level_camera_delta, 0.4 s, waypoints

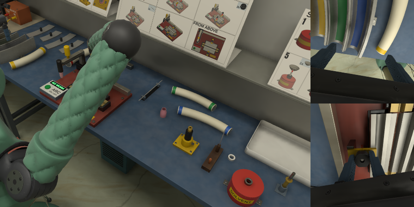R -218 893 1122, -1 100 0, -40 0 -92, 30. L -787 825 1376, 0 100 0, 80 0 -61, 110. Camera 992, 6 68 73, 100 -8 0

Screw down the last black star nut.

R499499500499557500510 L500500500
